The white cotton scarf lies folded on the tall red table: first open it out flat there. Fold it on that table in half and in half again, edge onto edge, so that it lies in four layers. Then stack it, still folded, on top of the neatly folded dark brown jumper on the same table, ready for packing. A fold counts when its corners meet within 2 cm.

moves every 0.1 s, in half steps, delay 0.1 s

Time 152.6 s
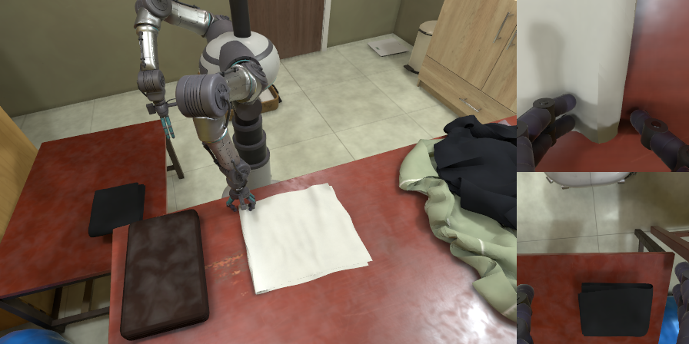C548 R414651448500600500529500404083t500450596i508549597m492549597e418573491 L475678382500600500401500484034t500523596i508478596m492478596e467580380

Lt500499500i500501500m500501500
L504502501
L506502502t500494499i500504500m500504500
L508502501t500498501i500502501m500502501
L508502501t500496501i500504501m500504501
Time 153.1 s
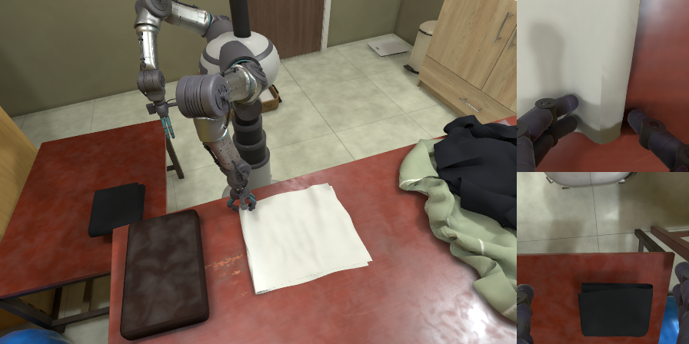C548 R414651448500600500529500404083t500450596i508549597m492549597e418573491 L476678382500600500401500485027t500520595i508481596m492481596e467581380

L508502501t500496501i500504501m500504501
L506502500t500495500i500504501m500504501
L506502500t500494500i500504501m500504501
L508502501t500494500i500504501m500504501
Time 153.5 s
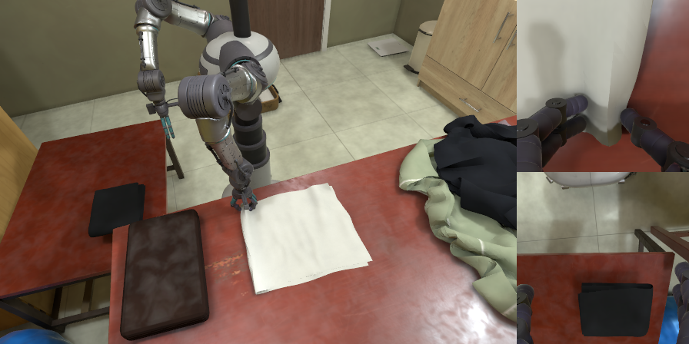C548 R414651448500600500529500404083t500450596i508549597m492549597e418573491 L477678382500600500401500484017t500515596i508487596m492486596e468581380

L508502501t500494500i500504501m500504501
L508502501t500494499i500504500m500504500
L506502502t500494499i500504500m500504500
Lt500494500i500504501m500504501
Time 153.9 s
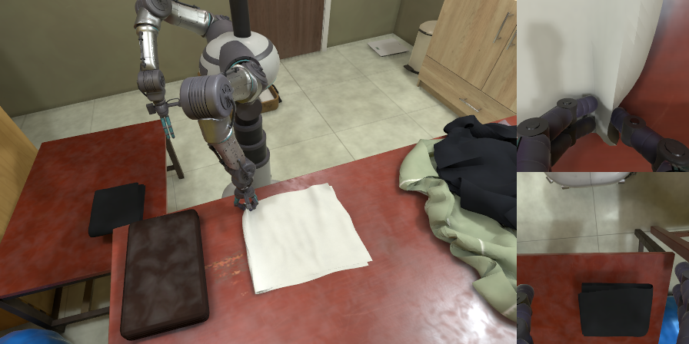C548 R414651448500600500529500404083t500450596i508549597m492549597e418573491 L479678382500600500401500484005t500509596i508492596m492492596e469581379

hold
Lt500494499i500504500m500504500
Lt500498499i500506500m500506500
hold
Lt500496498i500502499m500502499
L500504500t500490496i500505497m500505497
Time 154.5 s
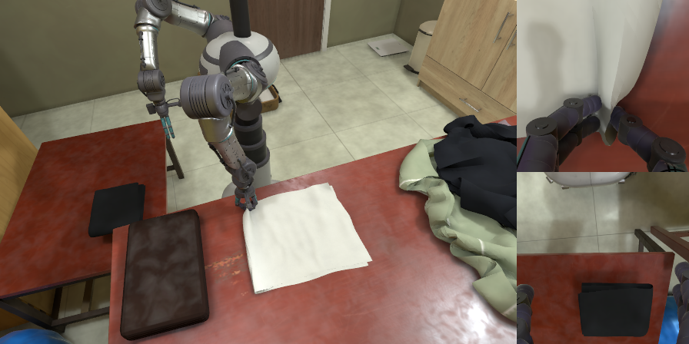C548 R414651448500600500529500404083t500450596i508549597m492549597e418573491 L479678382500600500401500484003t500509597i508495598m492495598e469580379

L502502501t500486494i500508496m500508496
L504500501t500484493i500510496m500510496
L505496498
L513480481i500509496
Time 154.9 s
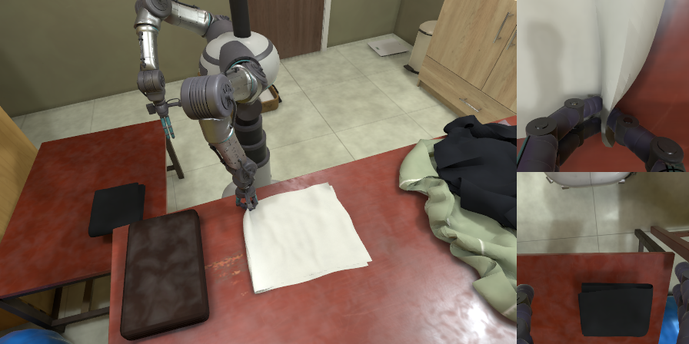C548 R414651448500600500529500404083t500450596i508549597m492549597e418573491 L479678382500600500401500484000t500506597i508495597m492496597e470580379

L526462463500496500500
L538458454500494500500
L546464455500494500500
L546476465501494498500e565484514
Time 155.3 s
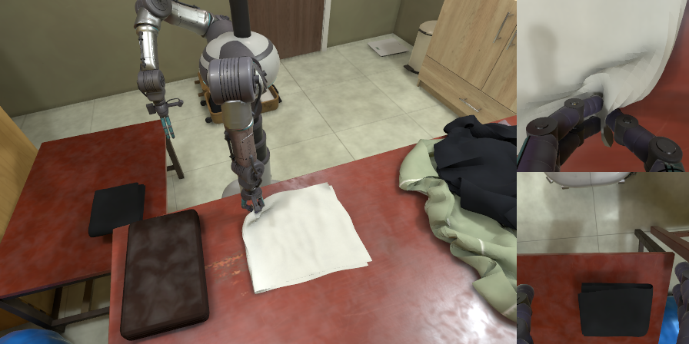C548 R414651448500600500529500404083t500450596i508549597m492549597e418573491 L487670373500600500402500481000t500506597i508495597m492496597e488572382

L537488479e523494506
L531492484500496500500e504496501
L531494485e500498500
L536496487499496502500e500502500
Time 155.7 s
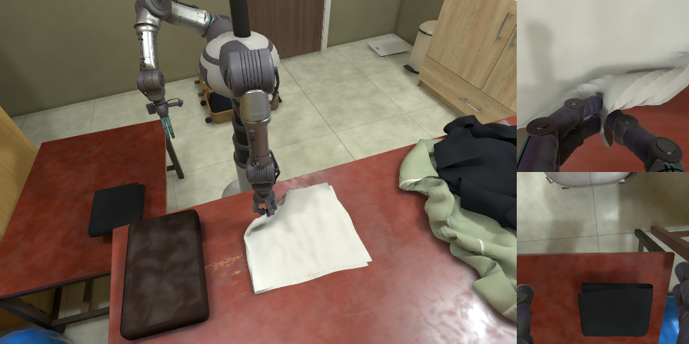C548 R414651448500600500529500404083t500450596i508549597m492549597e418573491 L494668369500600501402500478000t500506597i508495597m492496597e492571382

L541496491499496504500e503504499
L547496493497496508500e508506496
L553498495497496509500e512510496
L564500499495496513500e515516493
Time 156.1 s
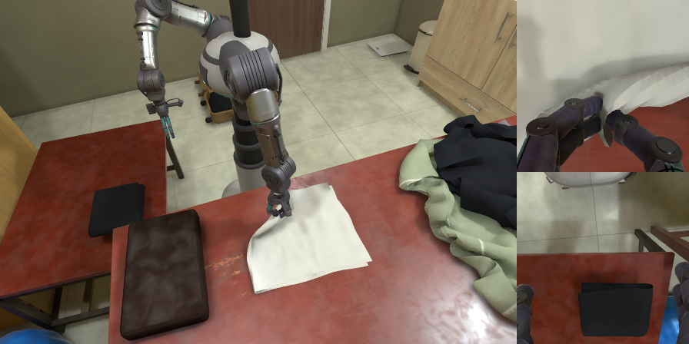C548 R414651448500600500529500404083t500450596i508549597m492549597e418573491 L504668368495600499403495474000t500506597i508495597m492496597e493572382

L574500507494494517500e521524488
L579500515493494521500e525536483
L578500525491494525500e528544482
L575500535491494526500e532558482
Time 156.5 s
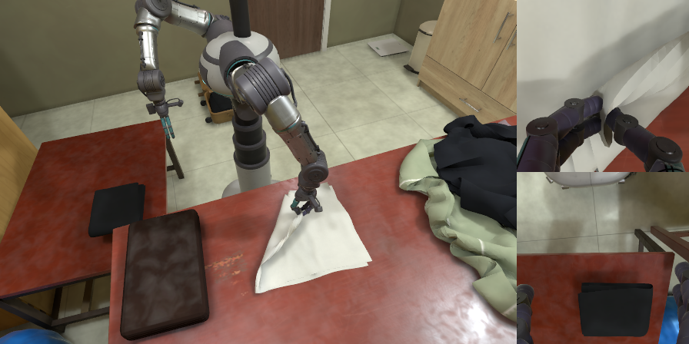C548 R414651448500600500529500404083t500450596i508549597m492549597e418573491 L521668371480598494407479470000t500506597i508495597m492496597e498580379

L568500543490494528500e535574480
L562502552489492530500e535598480
L556504558489490530500e533622486
L543506564487490529500
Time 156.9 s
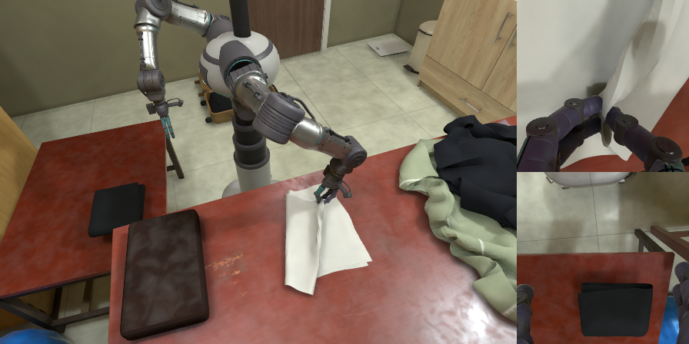C548 R414651448500600500529500404083t500450596i508549597m492549597e418573491 L534668381460591485416457468000t500506597i508495597m492496597e505600375

L533510569488490528500
L520514569489490524500e549596536
L511516563491488520500e544562537
L502516554492488516500e535538532
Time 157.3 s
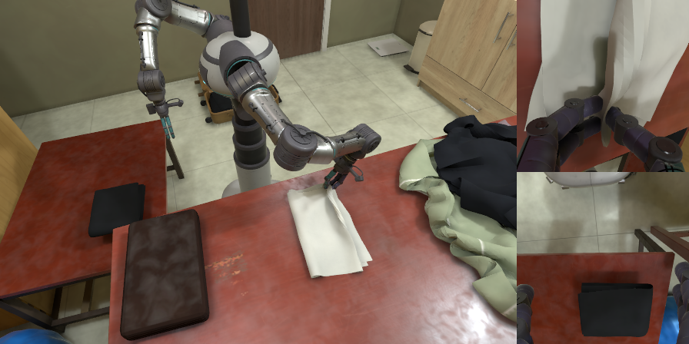C548 R414651448500600500529500404083t500450596i508549597m492549597e418573491 L539671395447581474427441466000t500506597i508495597m492496597e515621381

L496512541493492513500e525524524
L496506522497496508500
L498502506
hold
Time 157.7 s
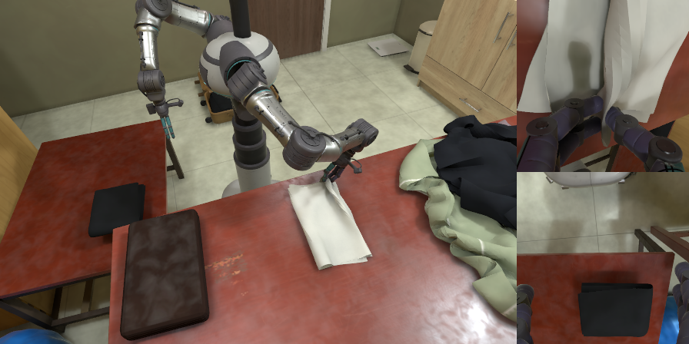C548 R414651448500600500529500404083t500450596i508549597m492549597e418573491 L539672400443576470432436465000t500506597i508495597m492496597e518624384

hold
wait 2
L510506497501506498500
L521514495501514496500e510500508
L525516494501516496500e513500511
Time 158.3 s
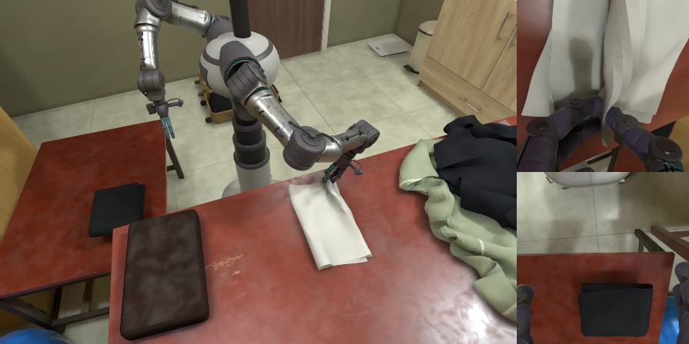C548 R414651448500600500529500404083t500450596i508549597m492549597e418573491 L541674400442577473430437468000t500506597i508495597m492496597e519624385

L523514495501514496500e512496508
L514508496501510496500
hold
hold
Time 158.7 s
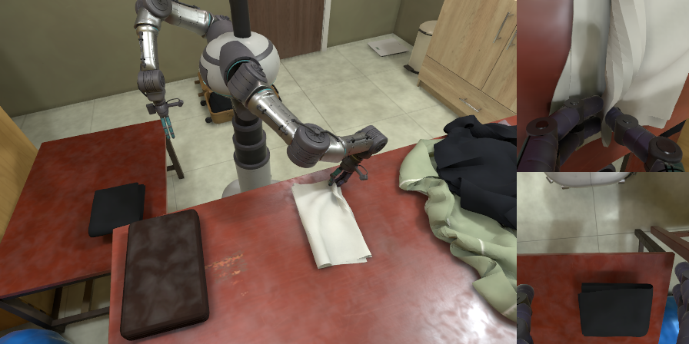C548 R414651448500600500529500404083t500450596i508549597m492549597e418573491 L544676399442579478426439472000t500506597i508495597m492496597e521624386

L500500500
hold
Lt500489494i500508496m500507496
L500498500t500496497i500502498m500501498
L505492504t500506499i500493500m500493500
L518486510t500510499i500490500m500490500e516492510
L525482513501500498500t500511500i500490500m500490500e519488513
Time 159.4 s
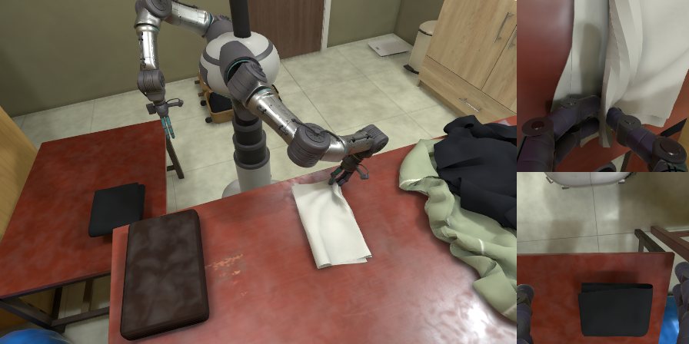C548 R414651448500600500529500404083t500450596i508549597m492549597e418573491 L546675400443579478426439472008t500510596i508490597m492491596e523623387

L526476509503500492500t500507500i500494500e516486508
L524470504505500485500t500502500m500497500e504476495
L520462497511500474500e488468479
L514460490513498469500t500503500i500496500m500496500
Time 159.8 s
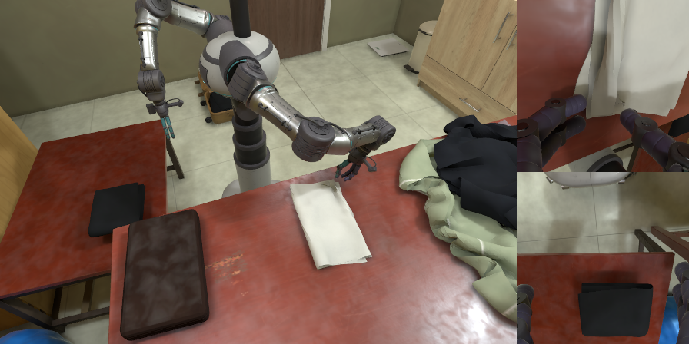C548 R414651448500600500529500404083t500450596i508549597m492549597e418573491 L551668401452586482420449470020t500516596i508485597m492485596e523618386

L508464484514498467500t500507500i500493500m500493500
L500472475514494467500t500510500i500490500m500490500
L491482461514486471500t500511500i500489500m500489500
L481490451514478473500t500512500i500488500m500488500
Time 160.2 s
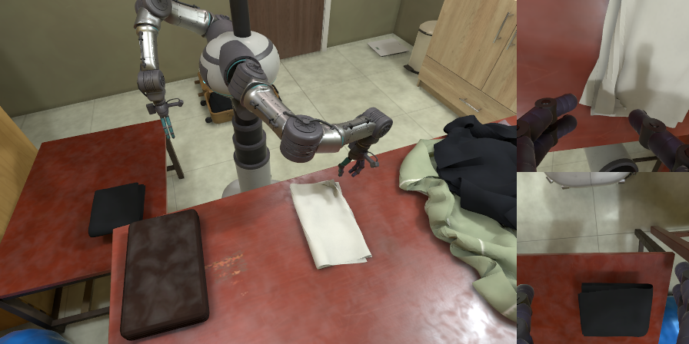C548 R414651448500600500529500404083t500450596i508549597m492549597e418573491 L552662395475596490412472461038t500525596i508476597m492476597e513610378

L477496445514476473500t500512500i500488500m500488500
L474498442516476474500t500512500i500488500m500488500
L472498441515476476500t500509500i500491500m500491500
L479498452512482479500
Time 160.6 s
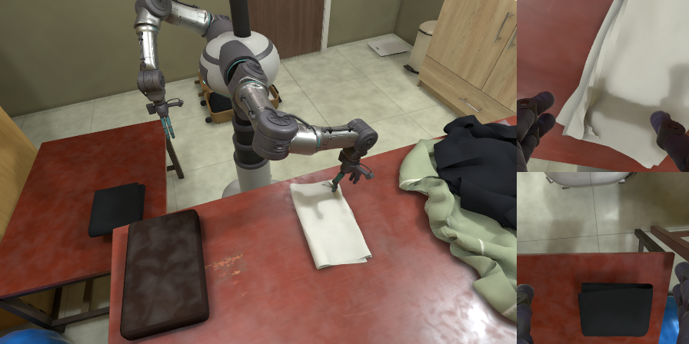C548 R414651448500600500529500404083t500450596i508549597m492549597e418573491 L546662383495600498418495443065t500539596i508462597m492462597e498600373

L490500475
L498500495501498498500
hold
hold
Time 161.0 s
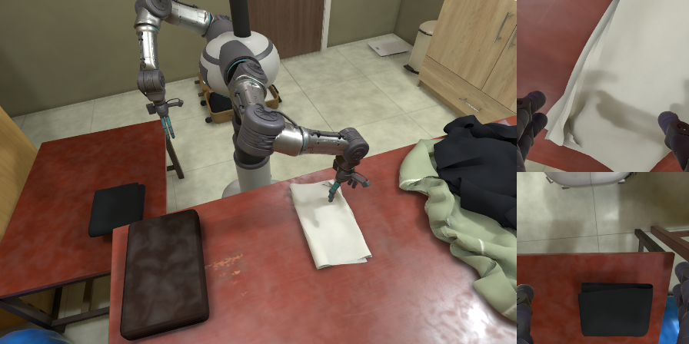C548 R414651448500600500529500404083t500450596i508549597m492549597e418573491 L545662380500600500420500440070t500541596i508460597m492460597e494598372

L498506516500512500500t500495500i500502500m500503500
L499512534500526500500t500492500i500506500m500507500
L499516540500530500500t500489500i500509500m500510500
L499516540500530500500t500491500i500511500m500511500
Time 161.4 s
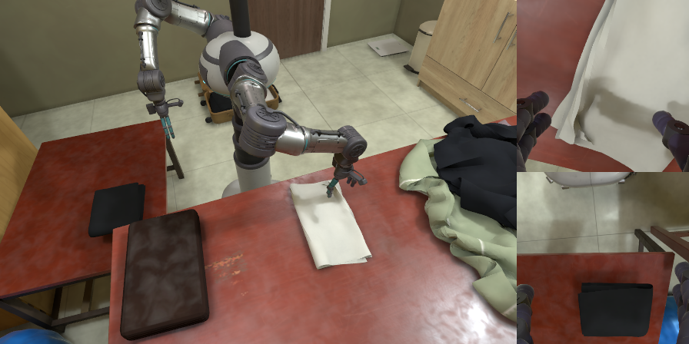C548 R414651448500600500529500404083t500450596i508549597m492549597e418573491 L545664386500600500412500453057t500534596i508465597m492466597e496599372

L497516539500530500500t500494500i500511500m500511500
L497516539500530500500t500496500i500511500m500511500
L497516537500530500500t500496500i500505500m500505500
L499520534500528500500t500494500i500505500m500504500
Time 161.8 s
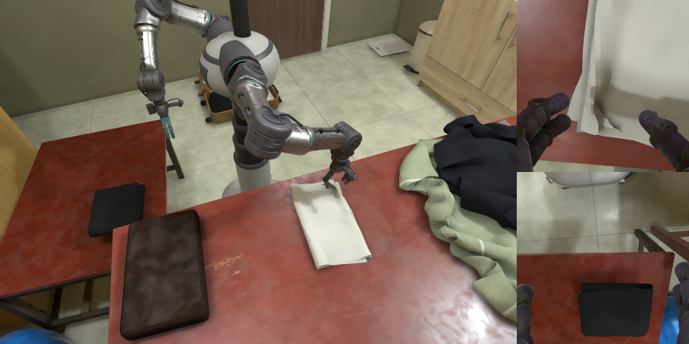C548 R414651448500600500529500404083t500450596i508549597m492549597e418573491 L544668394500600500404500474039t500528596i508476597m492477597e499601373

L498532523500518500500t500498500i500501500m500501500
L499540510t500498499i500507499m500506499
L501536504t500499500i500502500m500501500
L499528502m500501500
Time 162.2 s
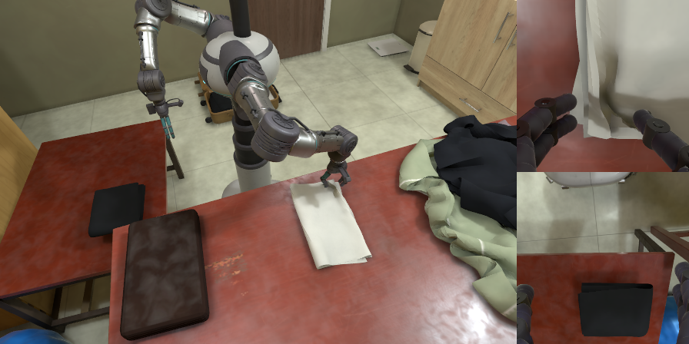C548 R414651448500600500529500404083t500450596i508549597m492549597e418573491 L544675397500600500402500481032t500524596i508481597m492481596e502604374

L500514500t500493499i500503499m500503499
L500504500t500499500i500499500m500499500
L500500500t500498500i500499500
hold
Lt500499500i500502500m500501500
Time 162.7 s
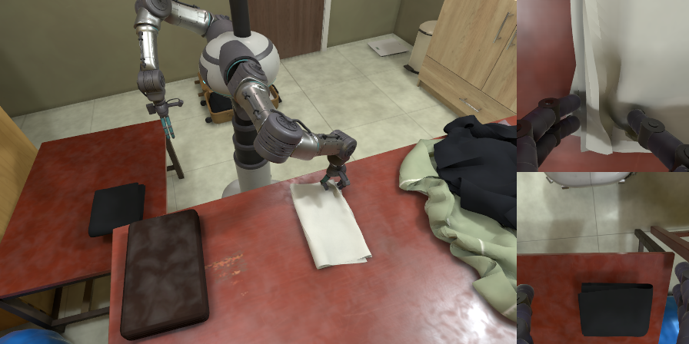C548 R414651448500600500529500404083t500450596i508549597m492549597e418573491 L544677397500600500402500481030t500521596i508480597m492480597e503605374

Lt500496500i500505500m500505500
Lt500495500
Li500505500m500505500
Lt500495500i500505500m500505500
Lt500496500i500505500m500504500
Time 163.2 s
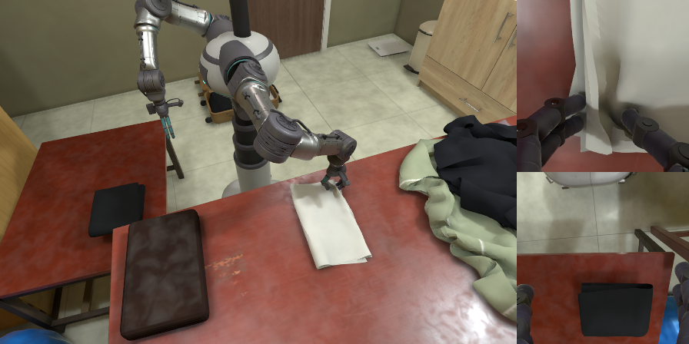C548 R414651448500600500529500404083t500450596i508549597m492549597e418573491 L544677397500600500402500481020t500516596i508485597m492485597e503605374

Lt500496500i500505500m500504500
Lt500496500i500505500m500505500
Lt500496500i500505500
Lt500496500i500505500m500505500
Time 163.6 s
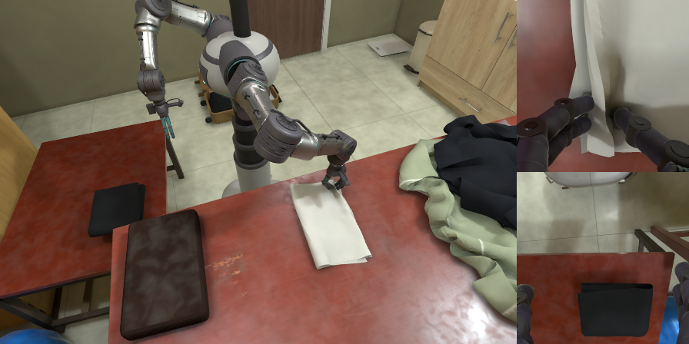C548 R414651448500600500529500404083t500450596i508549597m492549597e418573491 L544677397500600500402500481010t500511596i508491597m492490597e503605374

Lt500496500i500505500m500505500
Lt500495500i500505500m500505500
Lt500495500i500506500m500505500
Lt500495500i500506500m500505500
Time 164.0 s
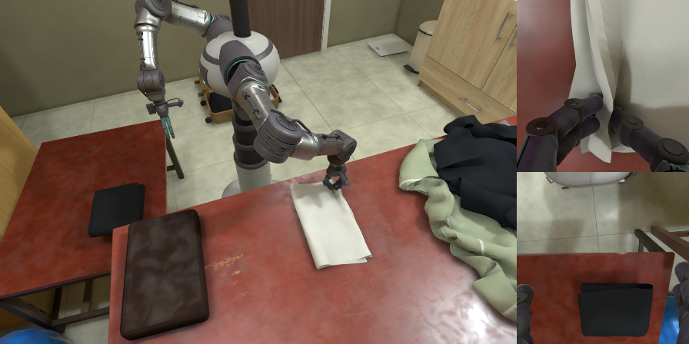C548 R414651448500600500529500404083t500450596i508549597m492549597e418573491 L544677397500600500402500481000t500507596i508496597m492495597e503605374

Lt500495500i500507499m500505500
Lt500494500m500506500
Lt500494499m500506499
Lt500492496i500508496m500507497
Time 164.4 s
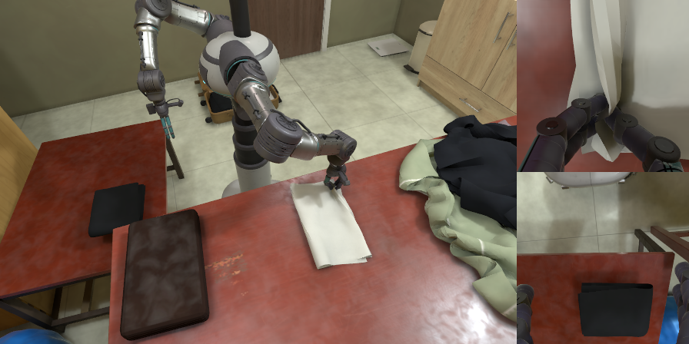C548 R414651448500600500529500404083t500450596i508549597m492549597e418573491 L544677397500600500402500481000t500506598i508497599m492497599e503605374

Lt500487493i500512494m500511494
Lt500484491i500515493m500513493
Li500514493
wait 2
L501480473500502500500
L499460444
L488458432500504500500
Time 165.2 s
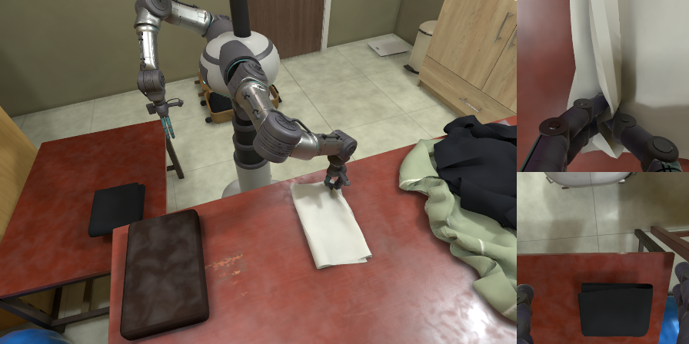C548 R415651448500600500529500404083t500450596i508549597m492549597e418573491 L544674393500600500402500482000t500505597i508499598m492498598e500602373

L478468431500506500500
L465478432500506500500
L452486438501506498500
L440492447500506494500
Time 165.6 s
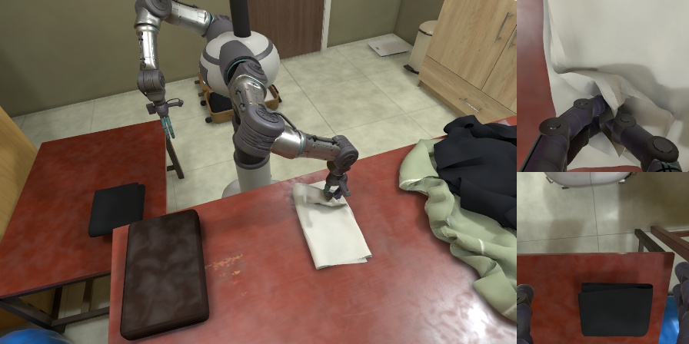C548 R414651448500600500529500404083t500450596i508549597m492549597e418573491 L538668378500600500401500486000t500505597i508499598m492498598e489596372

L432496457502504488500
L427498466501504485500
L423498471501504485500
L421500478502504482500
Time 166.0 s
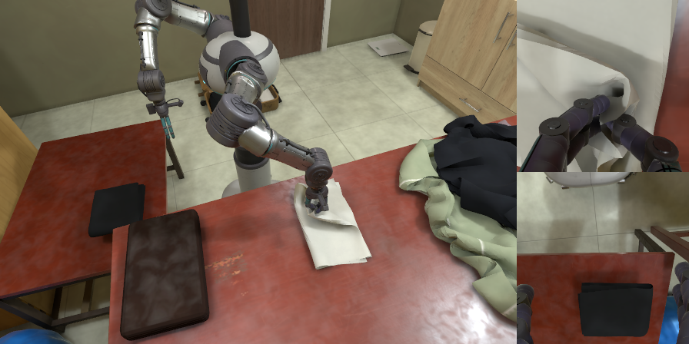C548 R414651448500600500529500404083t500450596i508549597m492549597e418573491 L523667369509600501401509490000t500505597i508499598m492498598e475589375

L418500486502506477500
L417500494502506475500
L418500503502504475500
L419502514503506473500
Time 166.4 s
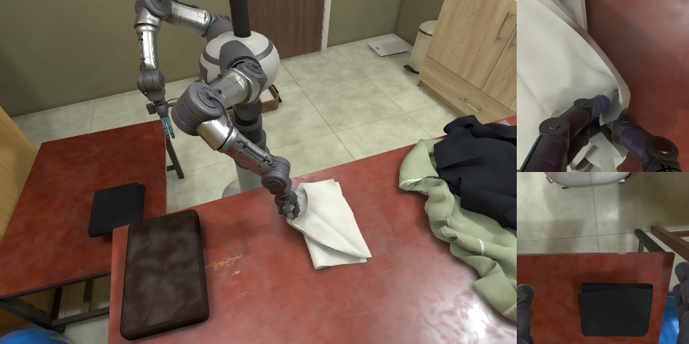C548 R414651448500600500529500404083t500450596i508549597m492549597e418573491 L506667367526597502404526494000t500505597i508499598m492498598e455587383

L420504523501506473500
L425508531500506475500
L431514539500508477500
L442518545501508479500
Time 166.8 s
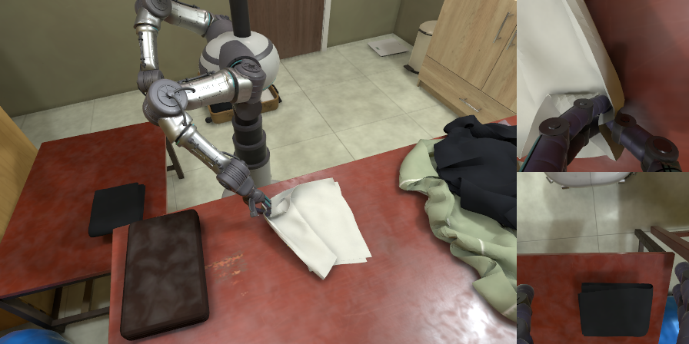C548 R414651448500600500529500404083t500450596i508549597m492549597e418573491 L489669373544590500410544499000t500505597i508499598m492498598e435595400

L455520548500508481500
L468520544501506485500
L478516537500506489500
L488510521
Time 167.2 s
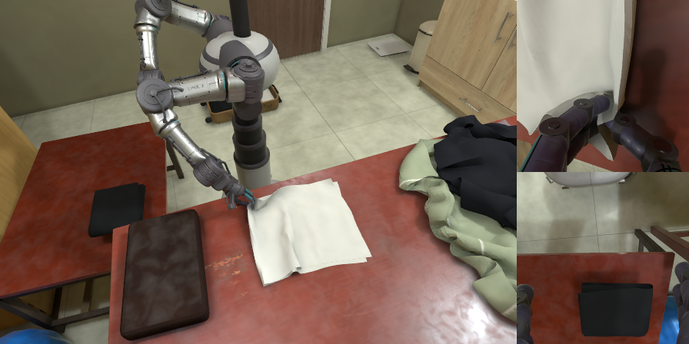C548 R414651448500600500529500404083t500450596i508549597m492549597e418573491 L481673382556583498417556504000t500505597i508499598m492498598e427602416

hold
L500500500500500500500
hold
hold
hold
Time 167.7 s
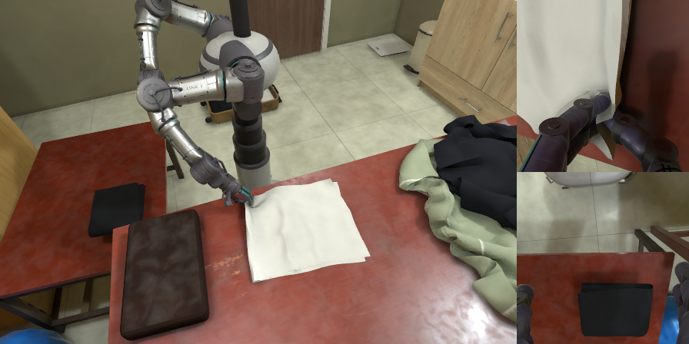C548 R414651448500600500529500404083t500450596i508549597m492549597e418573491 L480674384557582497418557505000t500505597i508499598m492498598e427603417

hold
L501508509500484500500e499520504
L500514517500472500500e499526502
L500510513501480498500
L501504504500492500500
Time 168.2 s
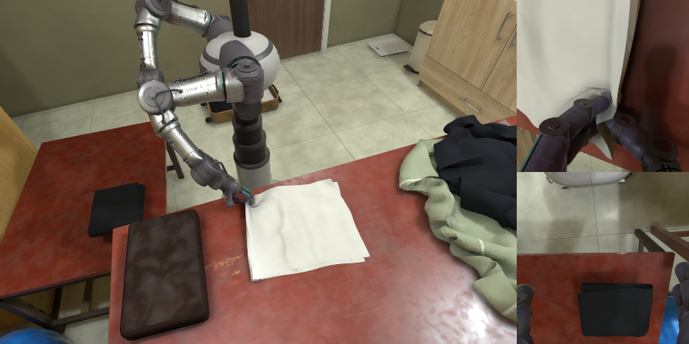C548 R414651448500600500529500404083t500450596i508549597m492549597e418573491 L480676386557582504418557495000t500505597i508499598m492498598e427606418

L500500500500498500500
L500500500
hold
hold
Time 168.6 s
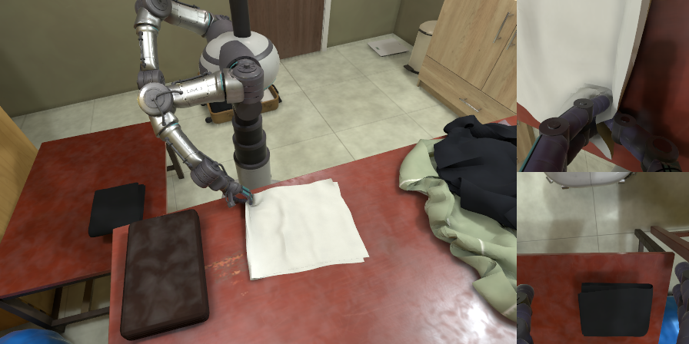C548 R414651448500600500529500404083t500450596i508549597m492549597e418573491 L480676386557582505419558493000t500505597i508499598m492498598e427606417

L500498500t500487493i500511494m500510495
L498494499t500496496i500501497m500501497
L488488498t500507499i500490499m500491499
L479480495499500502500t500511499i500487499m500487499
L478476490499500508500t500512500i500486499m500486500
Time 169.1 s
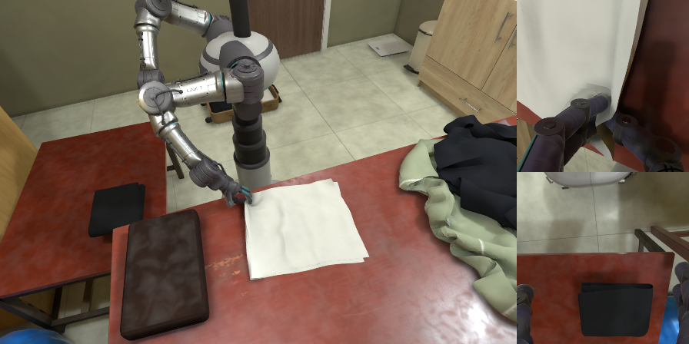C548 R414651448500600500529500404083t500450596i508549597m492549597e418573491 L478674386557582505418557493001t500507596i508495597m492494597e426605419

L482474485499498515500t500507500i500492500m500492500
L491470478498498525500m500497500
L497468471495496532500
L501472468496496535500
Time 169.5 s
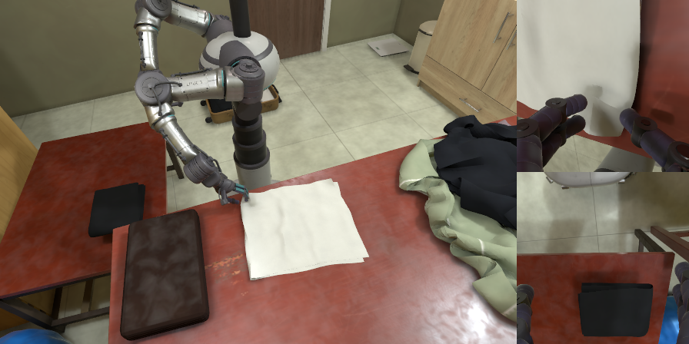C548 R414651448500600500529500404083t500450596i508549597m492549597e418573491 L475668382545589504411545491021t500516596i508485597m492484597e430593413

L504476463496496535500t500501500i500498500m500498500
L511484438496496530500t500505500i500495500m500495500
L520494414496496524500t500508500i500492500m500492500e547496427
L525502399498496518500t500508500i500492500m500492500
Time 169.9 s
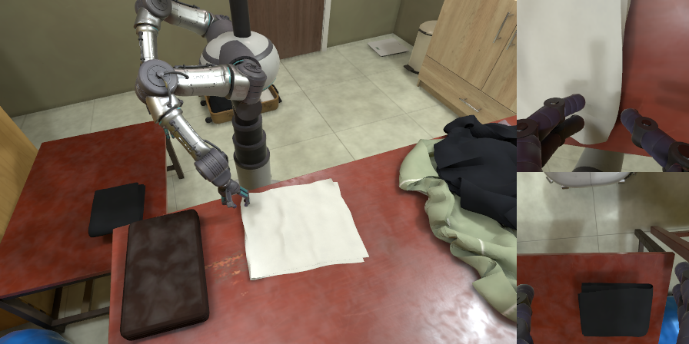C548 R414651448500600500529500404083t500450596i508549597m492549597e418573491 L476664371522597503403522487026t500519596i508482597m492482597e439586398

L528504397498496516500
L530506396496496518500t500503500
L530508396496494518500
L529510396496494518500
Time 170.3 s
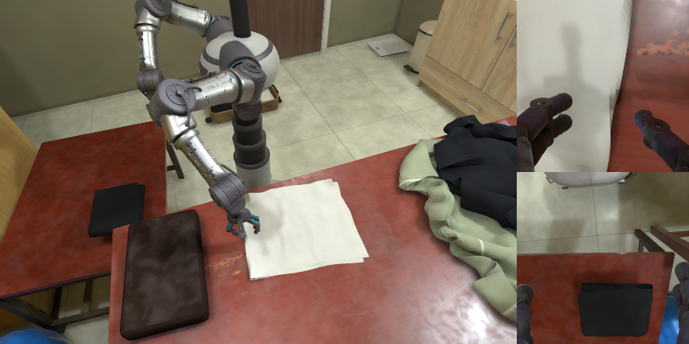C548 R414651448500600500529500404083t500450596i508549597m492549597e418573491 L482666348509600502402509484039t500525596i508475597m492475597e453592383

L526508403497496516500
L517504440497498509500
hold
hold
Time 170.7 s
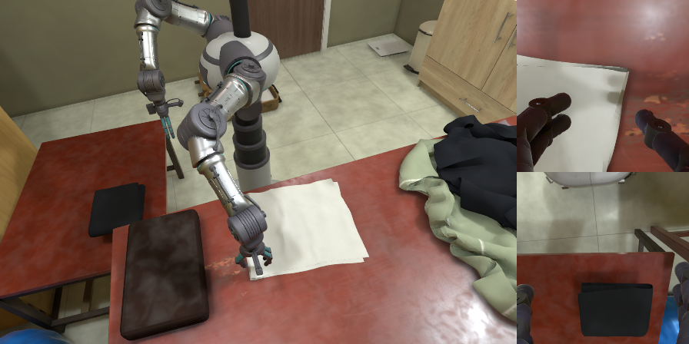C548 R415651448500600500529500404083t500450596i508549597m492549597e418573491 L486667332500600500402500481039t500526596i508475597m492475597e464598376

L498498499
hold
hold
L523500536500502500500t500502500i500498500m500498500e492484506
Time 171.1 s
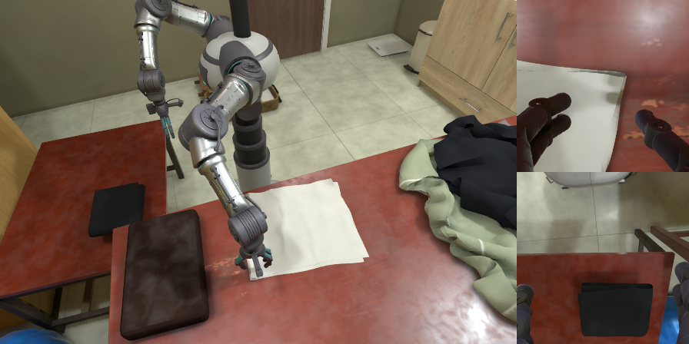C548 R414651448500600500529500404083t500450596i508549597m492549597e418573491 L486667332500600500402500481039t500526596i508475597m492475597e464598376

L547502570t500505500i500495500m500495500e493468508
L555502583500502500500t500508500i500492500m500492500
L558502582500502500500t500510500i500489500m500489500
L558502582500502500500t500511500i500488500m500488500
